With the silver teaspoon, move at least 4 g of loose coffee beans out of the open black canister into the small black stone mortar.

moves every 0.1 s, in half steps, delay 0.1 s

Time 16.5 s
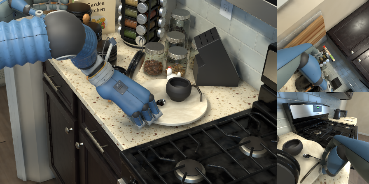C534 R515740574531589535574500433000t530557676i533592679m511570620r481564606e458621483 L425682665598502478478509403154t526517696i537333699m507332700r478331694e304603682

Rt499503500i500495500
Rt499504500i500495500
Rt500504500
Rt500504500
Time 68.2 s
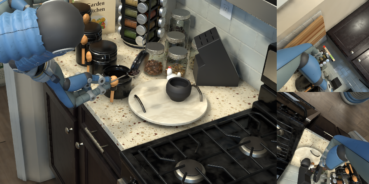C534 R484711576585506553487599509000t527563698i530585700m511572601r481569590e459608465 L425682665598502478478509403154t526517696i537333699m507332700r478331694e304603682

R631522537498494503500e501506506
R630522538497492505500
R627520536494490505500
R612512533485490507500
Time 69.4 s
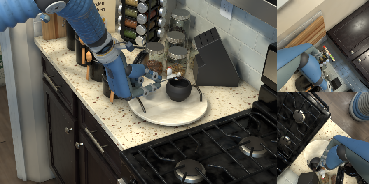C534 R523713588576537553479591465000t527563698i530585700m511572601r481569590e449592489 L425682666598502478478509403154t526517696i537333699m507332700r478331694e304603682

R509464509428478498500e467534602
R509464509426472494500
R511466508427466492500
R513468509430462492500
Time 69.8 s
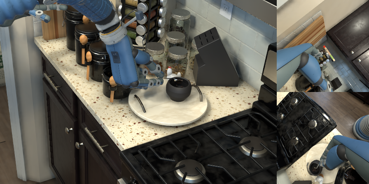C534 R524709589570557544487570430000t527563698i530585700m511572601r481569590e443595502 L425682666598502478478509403154t526517696i537333699m507332700r478331694e304603682

R516470509434462493500
R515474506441464493500t505519494
R514480505451470492500
R508486503465476495500
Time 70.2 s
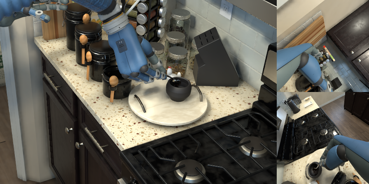C534 R527705590562570535506541409000t527563698i530585700m511572601r481569590e438599513 L425682666598502478478509403154t526517696i537333699m507332700r478331694e304603682

R503488502479484495500
R501492498
R500494497495496497500
R498496496500500497500
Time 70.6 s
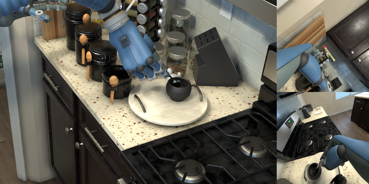C534 R528704591561573532516529405000t527563698i530585700m511572601r481569590e437600515 L425682665598502478478509403154t526517696i537333699m507332700r478331694e304603682

hold
hold
hold
R495492494504504501500
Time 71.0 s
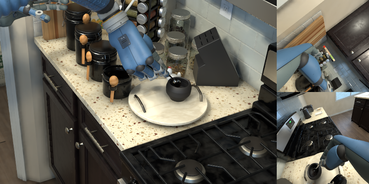C534 R528704591561572532516528405000t527563698i530585700m511572601r481569590e437600516 L425682666598502478478509403154t526517696i537333699m507332700r478331694e304603682

R490486490508508503500
R482474484517516507500
R473464479523522509500
R459468468531524508500
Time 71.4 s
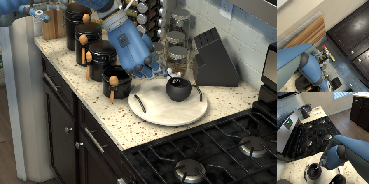C534 R526702590562572532510533406000t527563698i530585700m511572601r481569590e438596513 L425682666598502478478509403154t526517696i537333699m507332700r478331694e304603682

R443480459535522503500
R425502450535516495500
R413520443534510490500
R402538438533504484500
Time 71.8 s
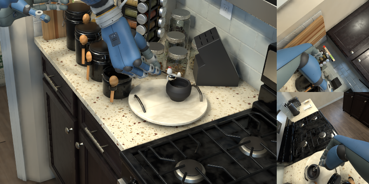C534 R518699584566564538500551414000t527563698i530585700m511572601r481569590e439585502 L425682665597501478478509403154t526517696i537333699m507332700r478331694e304603682

R397550434533500482500
R391558432534498480500
R392562431534498480500
R394564432536498481500
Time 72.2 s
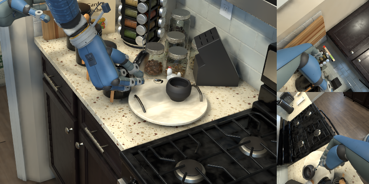C534 R502706575573547550509566426000t527563698i530585700m511572601r481569590e436577498 L425682666598501478478509403154t526517696i537333699m507332700r478331694e304603682

R395562438535498485500
R392558448537500489500
R389540477537506497500
R384516511535514505500
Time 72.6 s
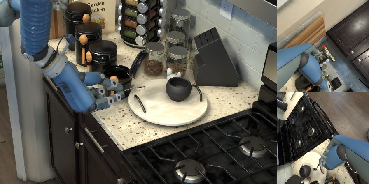C534 R486715566576528558517579441000t527563698i530585700m511572601r481569590e440583499 L425682665597502478478509403154t526517696i537333699m507332700r478331694e304603682

R382490549534522514500
R382470573532528520500
R383460586531530525500
R389456588533530526500
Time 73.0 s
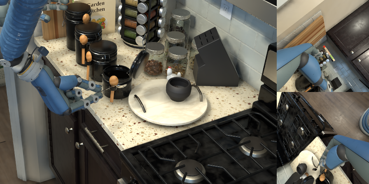C534 R467714573581522554505589456000t527563698i530585700m511572601r481569590e438586504 L425682666598502478478509403154t526517696i537333699m507332700r478331694e304603682

R405454582529526528500
R427454571524520532500
R461450558515514538500
R490448545506506543500
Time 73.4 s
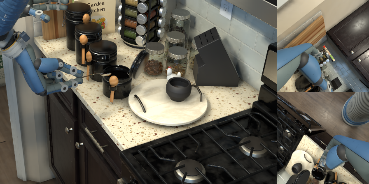C534 R452708585585529544484594470000t527563698i530585700m511572601r481569590e437585505 L425682666598502478478509403154t526517696i537333699m507332700r478331694e304603682

R512446538501502547500
R525446535499500550500
R529448538497500549500
R535450540497502549500
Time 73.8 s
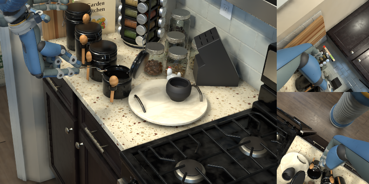C534 R453702591576550541459586470000t527563698i530585700m511572601r481569590e443584493 L425682665598502478478509403154t526517696i537333699m507332700r478331694e304603682

R538454544495504548500
R542458545494508547500
R545470544490508545500
R550486543491508540500
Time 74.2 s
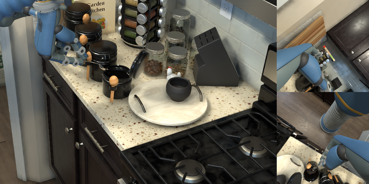C534 R458697598560571536436570467000t527563698i530585700m511572601r481569590e448592491 L425682666598502478478509403154t526517696i537333699m507332700r478331694e304603682

R552512541490504535500
R554534538489502529500
R553550533488502524500
R549554528489502519500
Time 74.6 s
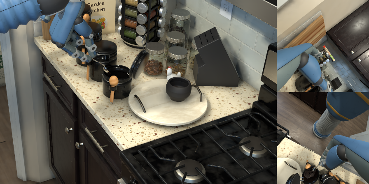C534 R465700604543586528422551464000t527563698i530585700m511572601r481569590e448605501 L425682665598502478478509403154t526517696i537333699m507332700r478331694e304603682

R543554523490502515500
R538550519491500513500
R530542516493500510500
R522534513497500505500
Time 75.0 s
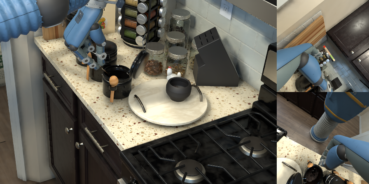C534 R472709607533592521417539461000t527563698i530585700m511572601r481569590e443618513 L425682666598502478478509403154t526517696i537333699m507332700r478331694e304603682

R517528510
R513522506505500493500
R510518507507500490500
R510512507508500489500
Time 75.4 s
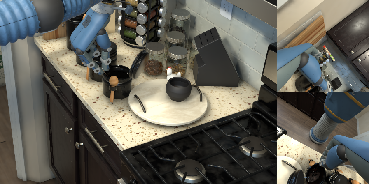C534 R474715609532593520416537461000t527563698i530585700m511572601r481569590e441622517 L425682666598502478478509403154t526517696i537333699m507332700r478331694e304603682

R512506511507500490500
R514502515
R516500516
R516500516504500498500
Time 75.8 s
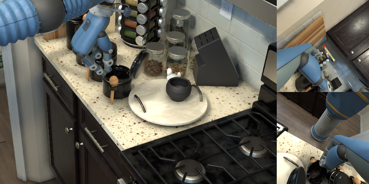C534 R477716612536590523418542462000t527563698i530585700m511572601r481569590e440622518 L425682665598502478478509403154t526517696i537333699m507332700r478331694e304603682

R512498511505500493500
R507498507507500490500
R499498502509500487500
R495496497510500485500
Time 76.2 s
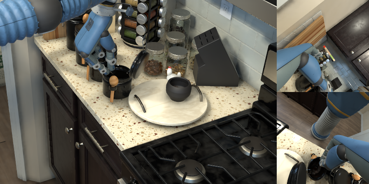C534 R479717615539589525419545463000t527563698i530585700m511572601r481569590e440622518 L425682666598502478478509403154t526517696i537333699m507332700r478331694e304603682

R491496491512500484500
R486496488513498482500
R480496486514498480500
R474498481517498480500
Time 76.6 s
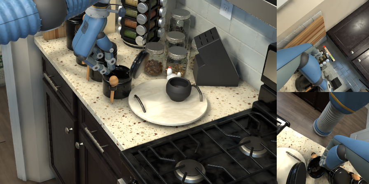C534 R479717615548583530424556466000t527563698i530585700m511572601r481569590e445615510 L425682665598502478478509403154t526517696i537333699m507332700r478331694e304603682

R472500478520498475500
R469506475522498472500
R467512474525498469500
R465516473526496467500
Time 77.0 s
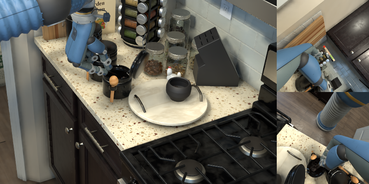C534 R475717612560570539435571473000t527563698i530585700m511572601r481569590e448606501 L425682665597501478478509403154t526517696i537333699m507332700r478331694e304603682

R468522472527496462500
R470524474527494462500t503519493
R473526476525494464500e480468518
R476524478526492467500e487490518
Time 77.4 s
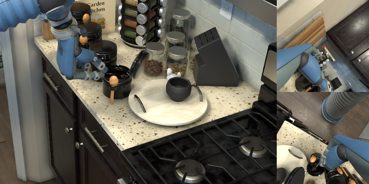C534 R472720609573548549453587484000t527563698i530585700m511572601r481569590e446597499 L425682665598501478478509403154t526517696i537333699m507332700r478331694e304603682

R482524477526492467500
R485522477526492467500
R489518477526490467500
R491506479525490469500
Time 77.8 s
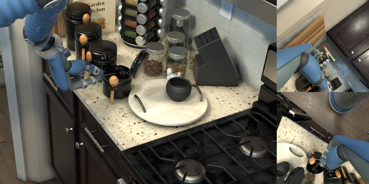C534 R470723607578526557471596496000t527563698i530585700m511572601r481569590e447601499 L425682666598502478478509403154t526517696i537333699m507332700r478331694e304603682

R494500481521490473500
R493494485517492480500
R497492490510494485500
R497494493
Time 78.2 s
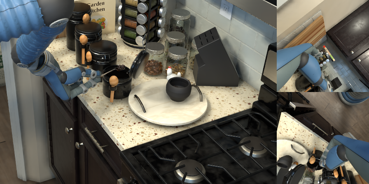C534 R468722605577508563485599507000t527563698i530585700m511572601r481569590e451609496 L425682665598502478478509403154t526517696i537333699m507332700r478331694e304603682

hold
hold
hold
hold
